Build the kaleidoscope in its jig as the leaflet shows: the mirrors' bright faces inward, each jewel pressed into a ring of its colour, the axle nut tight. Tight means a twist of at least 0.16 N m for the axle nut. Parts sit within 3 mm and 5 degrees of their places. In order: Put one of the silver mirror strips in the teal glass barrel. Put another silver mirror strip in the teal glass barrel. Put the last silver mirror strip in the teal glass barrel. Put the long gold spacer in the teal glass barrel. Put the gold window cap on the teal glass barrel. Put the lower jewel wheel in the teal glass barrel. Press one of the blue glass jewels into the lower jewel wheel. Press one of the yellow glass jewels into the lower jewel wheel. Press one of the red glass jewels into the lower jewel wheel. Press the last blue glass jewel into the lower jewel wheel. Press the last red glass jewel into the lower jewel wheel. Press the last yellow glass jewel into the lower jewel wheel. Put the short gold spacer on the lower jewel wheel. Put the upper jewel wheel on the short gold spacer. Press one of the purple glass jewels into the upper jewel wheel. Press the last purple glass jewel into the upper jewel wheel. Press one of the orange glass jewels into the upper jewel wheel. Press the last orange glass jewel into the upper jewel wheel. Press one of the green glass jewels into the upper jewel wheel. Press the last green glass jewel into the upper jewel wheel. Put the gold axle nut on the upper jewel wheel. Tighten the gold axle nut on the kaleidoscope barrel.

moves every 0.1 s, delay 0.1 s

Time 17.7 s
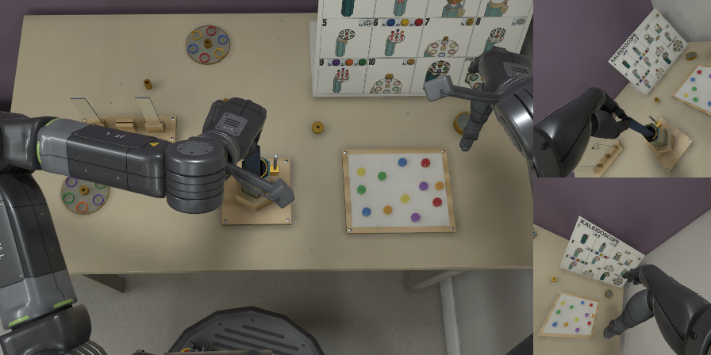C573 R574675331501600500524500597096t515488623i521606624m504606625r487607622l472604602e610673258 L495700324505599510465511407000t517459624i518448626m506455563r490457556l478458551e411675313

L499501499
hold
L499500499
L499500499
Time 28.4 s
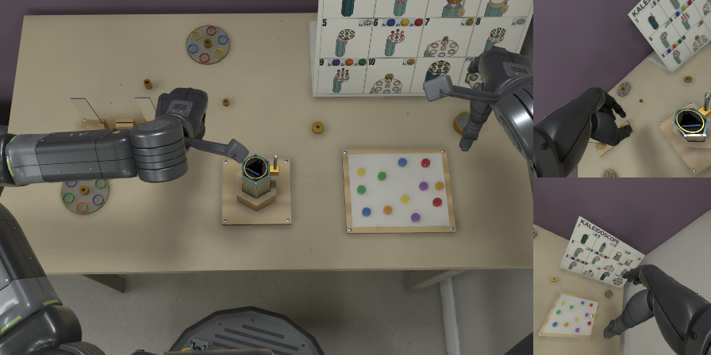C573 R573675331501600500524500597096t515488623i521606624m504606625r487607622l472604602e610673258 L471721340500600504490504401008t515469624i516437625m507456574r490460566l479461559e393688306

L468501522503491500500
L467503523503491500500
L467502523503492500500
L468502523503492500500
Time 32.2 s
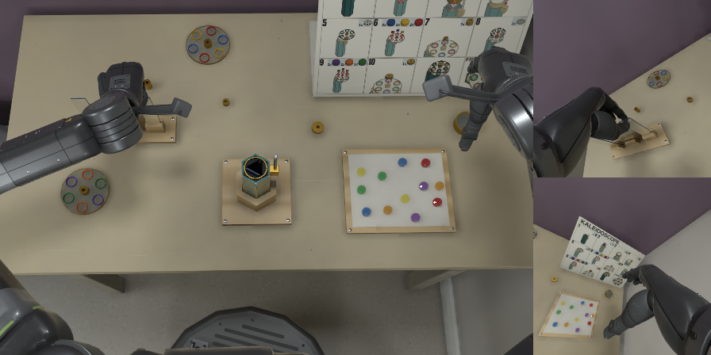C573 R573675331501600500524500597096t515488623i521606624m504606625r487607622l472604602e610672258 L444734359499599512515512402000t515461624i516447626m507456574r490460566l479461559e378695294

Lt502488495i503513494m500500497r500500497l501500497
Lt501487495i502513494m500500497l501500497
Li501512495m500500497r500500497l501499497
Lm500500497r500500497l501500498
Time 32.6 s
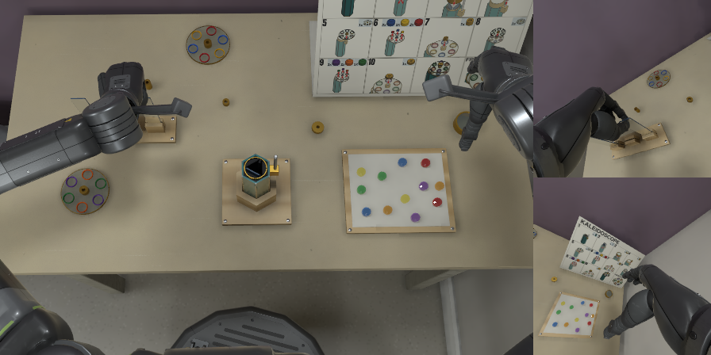C573 R573675331501600500524500597096t515488623i521606624m504606625r487607622l472604602e610672258 L444734359499599512515512402000t515460624i518449625m507456571r490460563l479461557e378695294

Lm500500497l500500498
Lt502488496m500500497r500500497l500500498
hold
Lm500500497r500499497l500499498
hold
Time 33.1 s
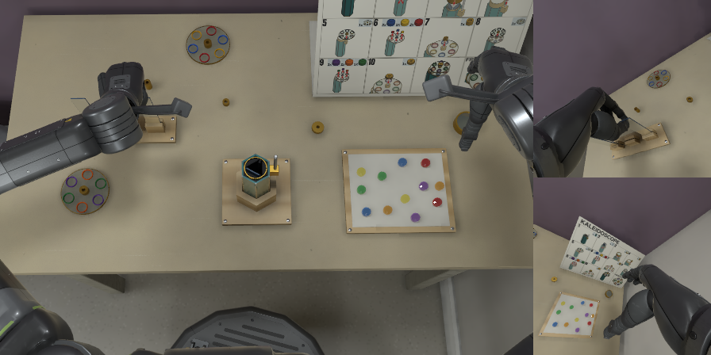C573 R573675331501600500524500597096t515488623i521606624m504606625r487607622l472604602e610672258 L444734359499599512515512402000t515460624i517448625m507456567r490460559l479460553e378695294

L500495499m500500497r500499498l500499498
L500491499
L500486499
L501483499m500499499r499499499l500499499
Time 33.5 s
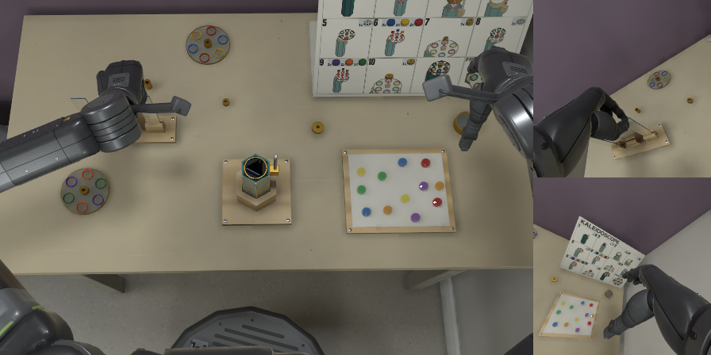C573 R573675331501600500524500597096t515488623i521606624m504606625r487607622l472604602e610672258 L444732359499599512515512402000t515460624i517448625m507456564r490459557l479459551e378694294

L501479499
L501476499e502490501
L500477497
L501478496
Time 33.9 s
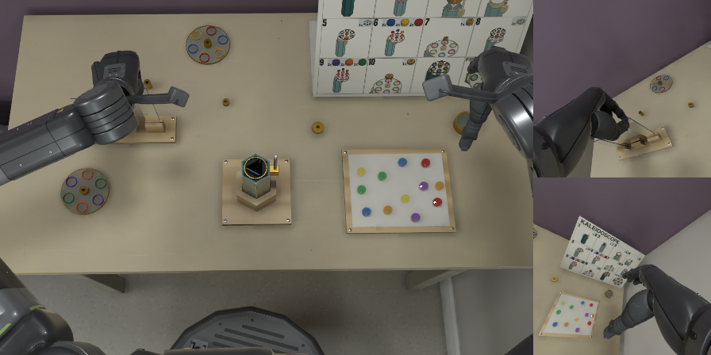C573 R573675331501600500524500597096t515488623i521606624m504606625r487607622l472604602e610672258 L444724360499599512515512402000t515460624i517448625m507455563r490458556l478458551e379692295

L504475493500498500500
L509469491500497500500
L516470487500495500500
L523474484500493500500
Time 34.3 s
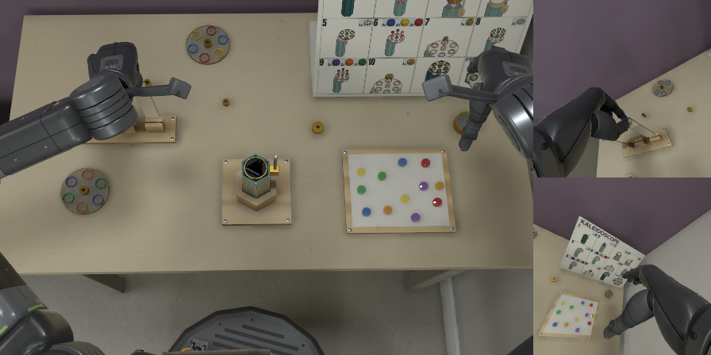C573 R573675331501600500524500597096t515488623i521606624m504606625r487607622l472604602e610672257 L446713357499599512518512402000t515460624i517448625m507455563r490458556l478458551e381688296

L527476482500491500500e528482520
L528476482500491501500e530475518
Re499503502 L527476482500491501500e530469514
L527477482500491500500e530465510
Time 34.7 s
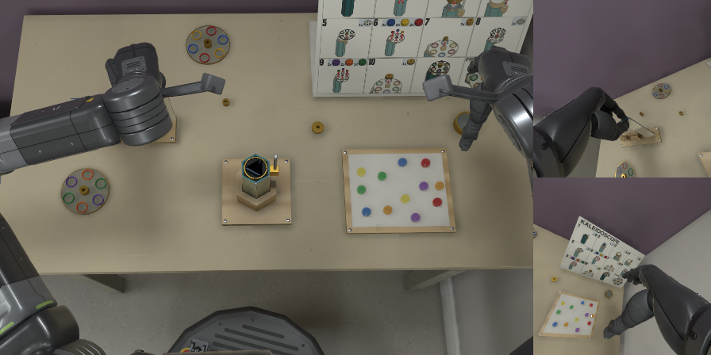C573 R573675331501600500524500597096t515488623i521606624m504606625r487607622l472604602e610671257 L458703350497599512529513405000t515460624i517448625m507455563r490458556l478458551e391681304

Re500503501 L527480481500491500500e530463506
L527482482499491500500e531463503
Re499505503 L528486482499491500500e533465500
L529484482500492500500e534463496
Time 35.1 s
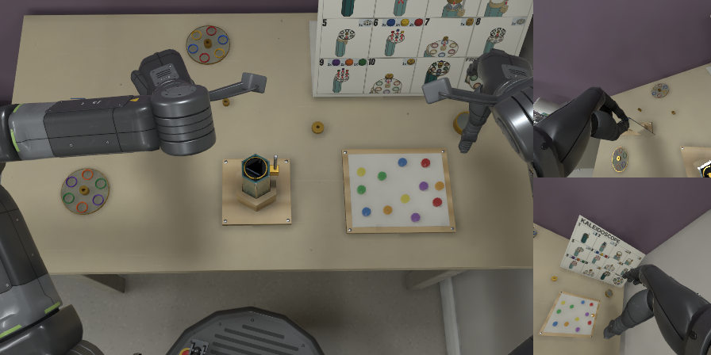C573 R573676331500600500524500597096t515488623i521606624m504606625r487607622l472604602e610674258 L469696343495599511542512410000t515460624i517448625m507455563r490458556l478458551e404666308

L529488479500492500500e536464494
L530493478500492500500e538466493
L531497479500492500500e540469491
L532498480500492500500e541470488
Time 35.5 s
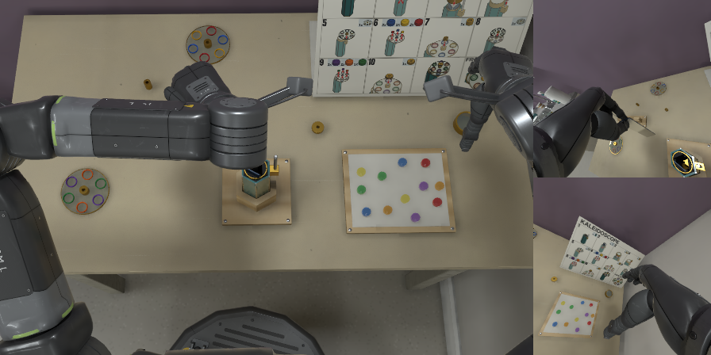C573 R573675330501600500524500597096t515488623i521606624m504606625r487607622l472604602e610672258 L482692335494599511552513416000t515460624i517448625m507455563r490458556l478458551e418651306

L528500482500493500500e537476488
L524500484500494500500e532481487
L517500488500496500500e524487490
L512500492499497499500e517492493
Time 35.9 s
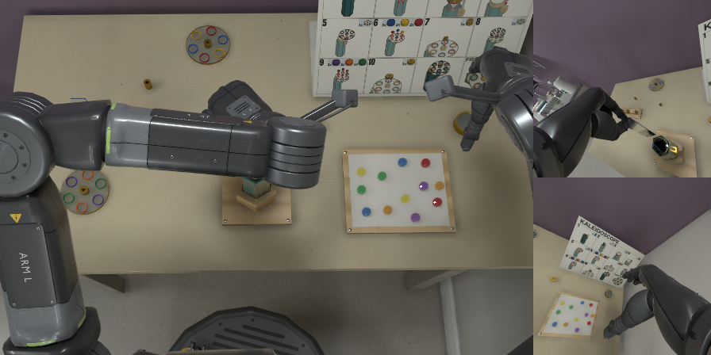C573 R574675331500600500524500597096t515488623i521606624m504606625r487607622l472604602e610672258 L494693328492599510560513421000t515460624i517448625m507455563r490458556l478458551e434640301

L506499496
hold
L498499499500500500500t503488495r500499499
hold
